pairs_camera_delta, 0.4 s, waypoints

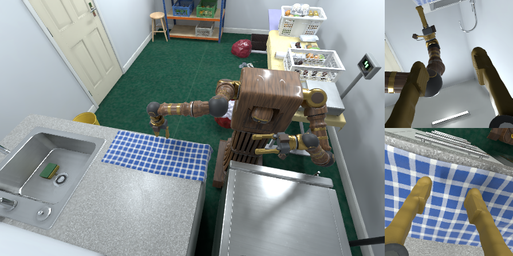R -172 38 999, 4 60 80, 97 16 -17, 46. L 290 72 781, -98 6 18, -6 78 -62, 60. Camera 1796, -4 -61 -79

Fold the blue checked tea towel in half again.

R: position x=+13 y=+36 z=+49 rotation rx=-0.5 ry=-0.5 rz=-1.3 | L: position x=+0 y=+0 z=+0 rotation rx=+0.8 ry=-0.1 rz=-0.1
